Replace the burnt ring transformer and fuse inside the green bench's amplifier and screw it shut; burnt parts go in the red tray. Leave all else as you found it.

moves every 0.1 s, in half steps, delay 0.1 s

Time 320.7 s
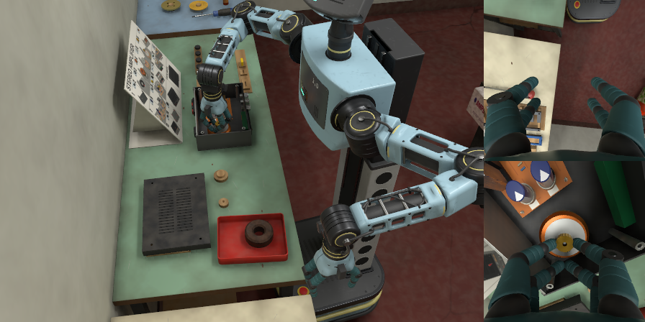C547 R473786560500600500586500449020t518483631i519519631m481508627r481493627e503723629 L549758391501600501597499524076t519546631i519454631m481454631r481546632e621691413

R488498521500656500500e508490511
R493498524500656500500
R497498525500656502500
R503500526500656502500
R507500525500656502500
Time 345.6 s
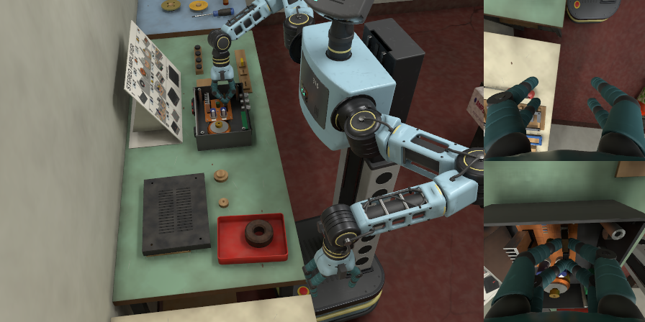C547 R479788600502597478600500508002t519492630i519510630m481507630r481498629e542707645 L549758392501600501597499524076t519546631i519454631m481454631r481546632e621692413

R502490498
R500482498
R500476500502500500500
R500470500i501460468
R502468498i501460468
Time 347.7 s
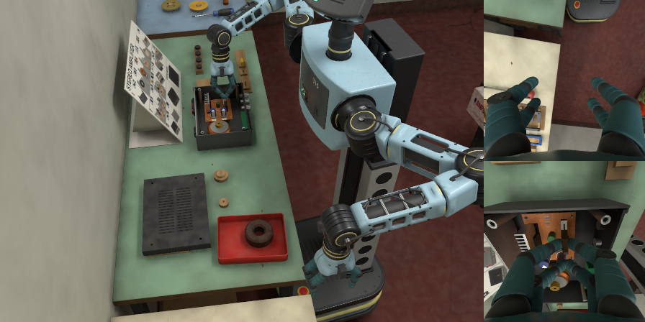C547 R479781600502599483600500508002t518492630i519510630m481507630r481498629e542706645 L549758392501600501597499524076t519546631i519454631m481454631r481546632e621692413

R501476485i502460468e502506500
R502434459498500500500i502460468e498510500
R505418415496500501500i502460468
R509438365492500500500i502460468
R512470328491498498500t501527483i502460468
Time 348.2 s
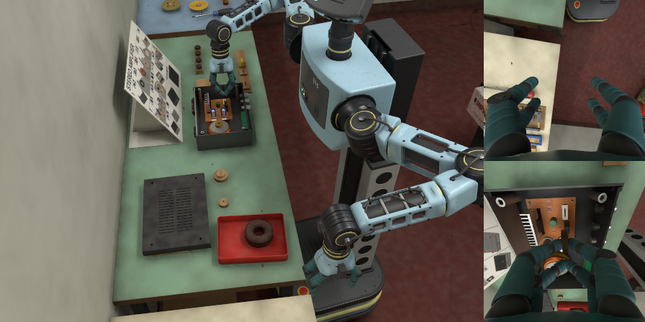C547 R479772592501598482600500508002t518492630i519510630m481507630r481498629e542707645 L549758392501600500597499524076t519546631i519454631m481454631r481546632e621692413

R512490310489498498500i502460468
R513496303487498498500i502460468
R513498303487498498500t500527483i502460468
R515498303487498498500i502460468e326502407
R515500303487498498500i502460468e332498385
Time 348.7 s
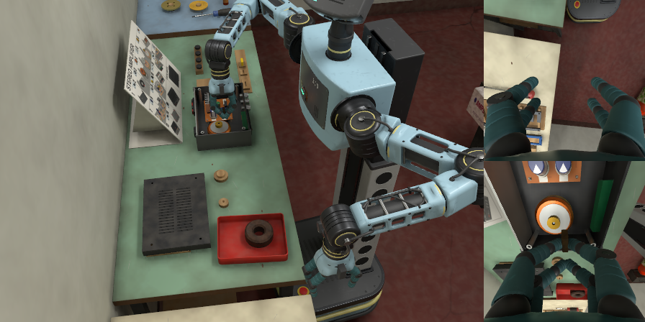C547 R481770555502597476600500509002t518492630i519510630m481507630r481498629e515707638 L549758392501600500597499524076t519546631i519454631m481454631r481546632e621692413

R515500305485498499500i502460468
R516498307485498499500i502460468
R518498307485500499500i502460468
R518498307485500499500i502460468
R517498305488500500500i502460468e428512325
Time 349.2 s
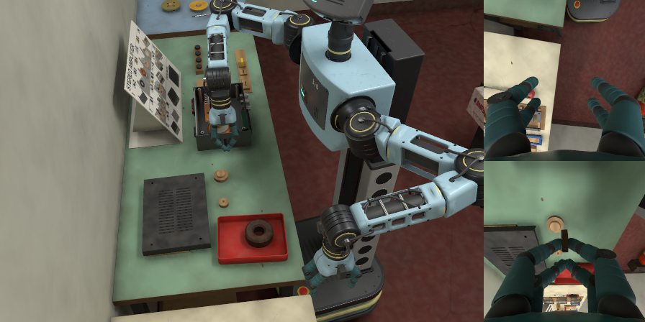C547 R483770517504595470599499510002t518492630i519510630m481507630r481498629e485708612 L549758391501600500597499524076t519546631i519454631m481454631r481546632e621692414

R516496307486498501500i502460468e450510322
R516496307486498501500i502460468e470510320
R515494305486498501500i502460467
R514504309486500501500i502460467
R514526320486500501500i502460467
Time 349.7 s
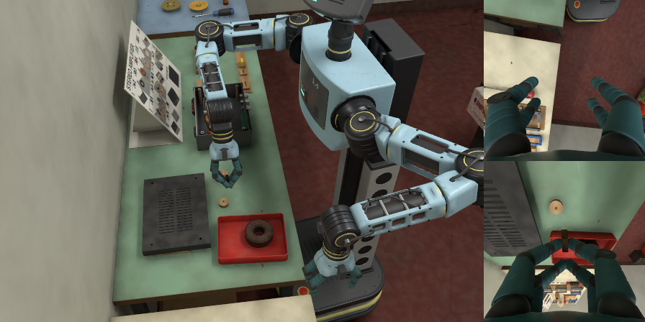C547 R486770479505593463599500512002t518492630i519510630m481507630r481498629e474710577 L549758391501600501597499524076t519546631i519454631m481454631r481546632e621692414

R513552352488500500500i502460467
R509574402i502460467
R506572450i502460467
R502550481i502460467
Ri502460467
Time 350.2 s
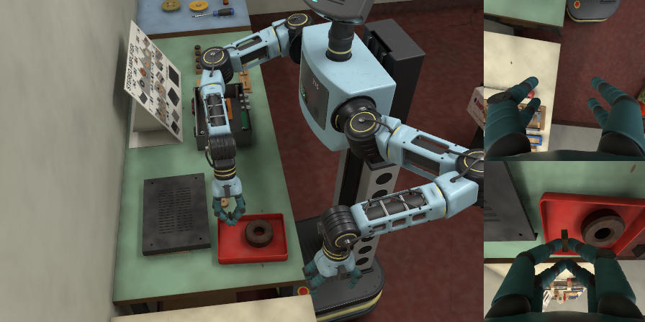C547 R487781455505591459599499512002t518492630i519510630m481507630r481498629e479718553 L549758391501600501597499524076t519546631i519454631m481454631r481546632e621691414

R502508500i502460467
Ri502460467
Ri502460467
Ri502460467
Ri502460467
Ri502460467
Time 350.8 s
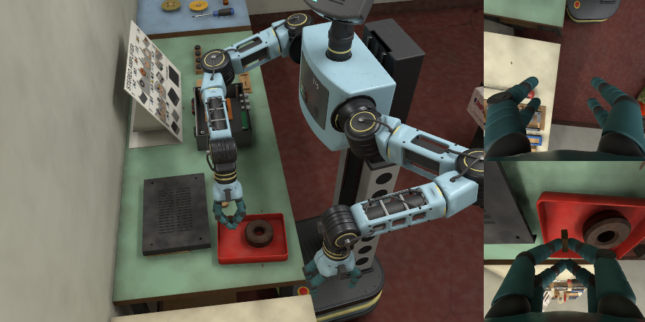C547 R487783454505591458599500512002t518492630i519510630m481507630r481498629e480720552 L549758391501600501597499524076t519546631i519454631m481454631r481546632e621691414

R501498504i502460467
Ri502460467
R501498504t500526483i502460467e498490500
Ri502460467e499492496
Ri502460467
Ri502460467
Ri502460467
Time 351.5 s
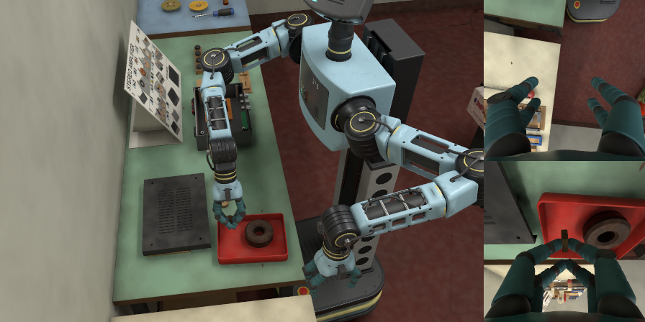C547 R487783455505591458599500512002t518492630i519510630m481507630r481498629e480719553 L549758391501600501597499524076t519546631i519454631m481454631r481546632e621692414

R503502504i502460467
R501518506i502460467
R502536508t500526484i502460467
R502548508i502460467
R502550508i502460467
R503544505i502460467
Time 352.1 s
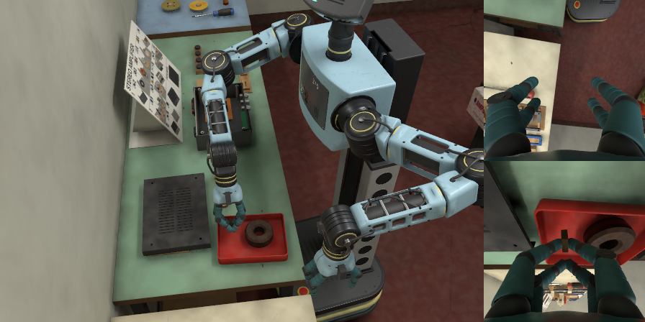C547 R487788455505591458599500512002t518492630i519510630m481507630r481498629e480721553 L549758391501600501597499524076t519546631i519454631m481454631r481546632e621692414

R503534504i502460467
R503520504i502460467
R503510504i502460467
Ri502460467
Ri502460467
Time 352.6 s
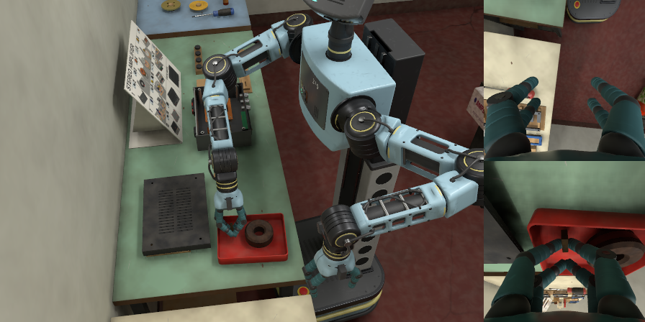C547 R488794456505591458599500512002t518492630i519510630m481507630r481498629e481724552 L549758391501600501597499524076t519546631i519454631m481454631r481546632e621692414

Ri502460467
Ri502460467
Rt500520489i502467477m500469478r500528479
R500500502t500507497i501487494m500488494r500511494
Rt500499500i500501500m500501500r500499500
Rt500497500i500503500m500503500r500497500
Rt500495500i500505500m500505500r500495500
Rt500485500i500515500m500514500r500483501
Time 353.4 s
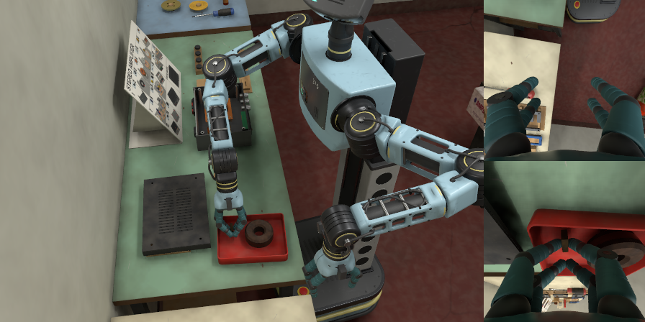C547 R488794456505591458599500512007t518490631i519512631m481509631r481495630e481725552 L549758391501600501597499524076t519546631i519454631m481454631r481546632e621692414

Rt501486500r500483501
Rt501491500i500508500m500511500r500486501
Rr500492500
Rt500497501i500499500r500496500
hold
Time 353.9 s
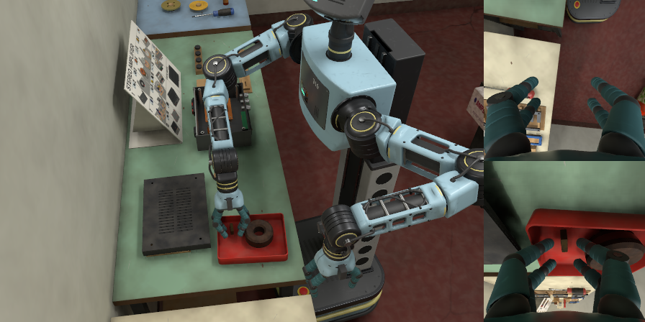C547 R488794456505591458599500512031t519478630i519525631m481523631r481478631e481725552 L549758391501600501597499524076t519546631i519454631m481454631r481546632e621692414

R500500502t500497501
R500490502t500497501
R498438511t500496501
R495380526500506498500e475436528
R489362557503534485500t500499500
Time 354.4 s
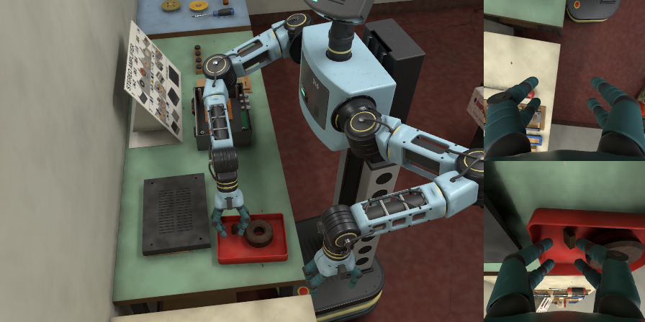C547 R488792456505591458599500511033t519475631i519524631m481524631r481476631e481724553 L549758391501600501597499524076t519546631i519454631m481454631r481546632e621692414

R484380591508568470500t500502500
R473426628511600455500
R466464656514622446500
R463490679517634443500e498494660
R463500691517640443500e513492667
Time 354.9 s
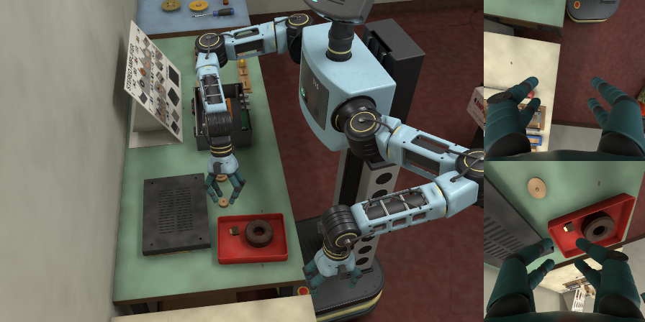C547 R484772474504592460592482466032t519476631i519524631m481524631r481476631e475714571 L549758391501600501597499524076t519546631i519454631m481454631r481546632e621692414

R469502700517642445500
R474502703518644447500
R480504704516644448500
R486506703516644450500
R494508703517646452500
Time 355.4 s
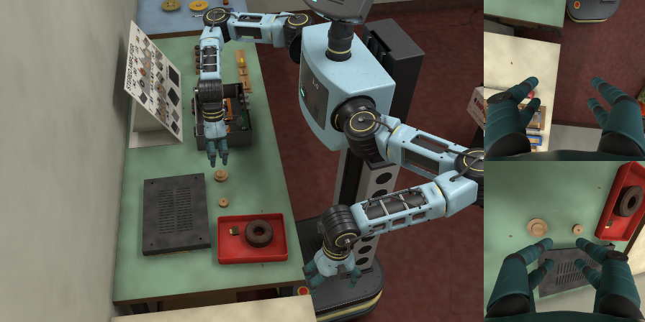C547 R478772507503594466525467409032t519476631i519524631m481524631r481476631e481713605 L549758391501600501597499524076t519546631i519454631m481454631r481546632e621692414

R498508702518646456500
R502506700518648458500
R501506696516648460500
R504502691515648462500
R508502690515650464500
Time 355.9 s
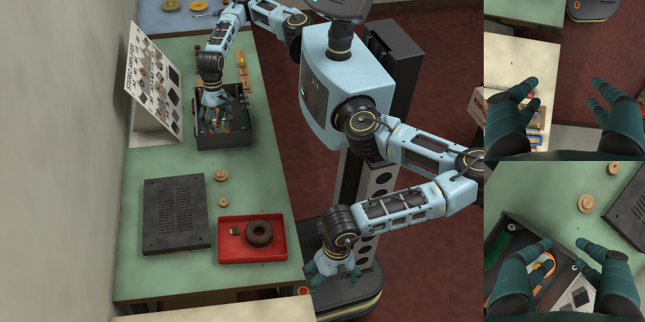C547 R475773550502597474422485439032t519476631i519524631m481524631r481476631e506710633 L549758391501600501597499524076t519546631i519454631m481454631r481546632e621692414

R516498687516650466500e647474552
R519496682516650468500e642480534 Le502504500
R522496677514650471500
R524498671513652473500
R526498666513652475500
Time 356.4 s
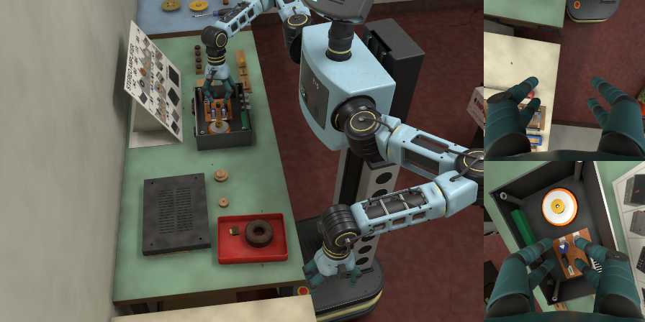C547 R476773586501598481406508534032t519476631i519524631m481524631r481476631e534705644 L549758392501600501597499524076t519546631i519454631m481454631r481546632e621692413

R529498663514652477500e597486497
R532496659514652479500e588488492
R538494656514654481500e579488488 Le498494500
R543494652513654483500e569486486
R547494652514654487500e566486484
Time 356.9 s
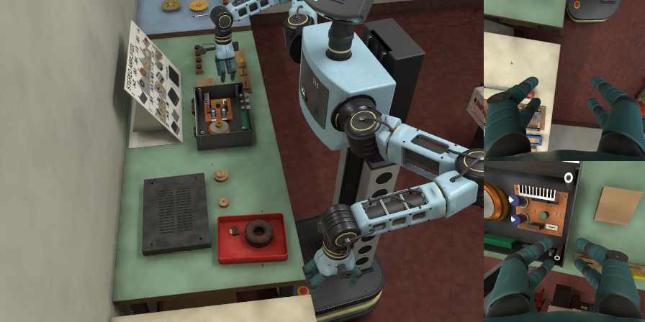C547 R481773618501599488483512598032t519476631i519524631m481524631r481476631e554702644 L549758392501600501597499524076t519546631i519454631m481454631r481546632e621692413

R549494651514652489500
R551496649514652491500
R547504650513654491500e529490490
R540514645511648496500e511498496
R531540620509618496500
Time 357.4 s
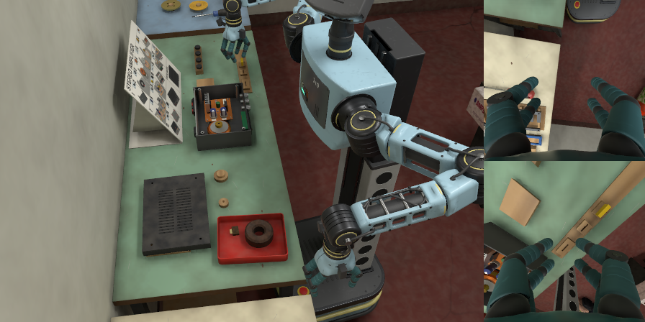C547 R489772646500600495570504572032t519476631i519524631m481524631r481476631e564699641 L549758392501600501597499524076t519546631i519454631m481454631r481546632e621691413

R522564587508582498500
R514572550506544499500
R507566523
R504544507504508499500
R502524502
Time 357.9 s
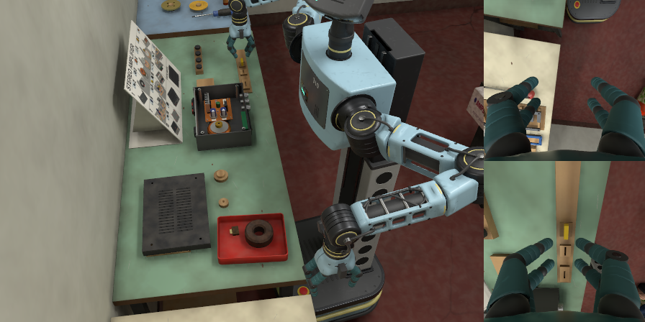C547 R495782665500600499599500513032t519476631i519524631m481524631r481476631e562701642 L549758392501600501597499524076t519546631i519454631m481454631r481546632e621691413

hold
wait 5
R500500498
hold
hold
R500500498
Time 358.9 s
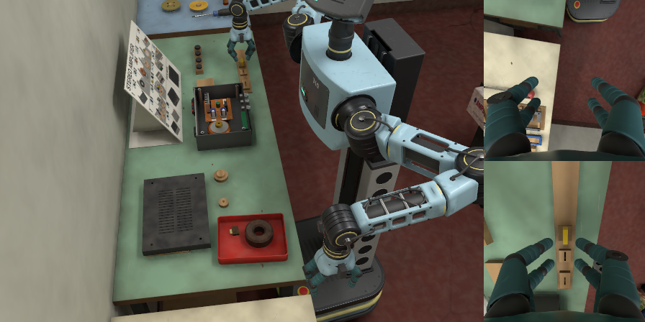C547 R495786666500600500599500512032t519476631i519524631m481524631r481476631e561701642 L549758392501600501597499524076t519546631i519454631m481454631r481546632e621691413

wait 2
R500514498t500505499i500496500m500495500r500504500
R501528496
R503538495t500505500i500496500r500504500
R505538495t500503499i500496499m500495499r500504499
R504532497t500511496i500483494m500483494r500517494
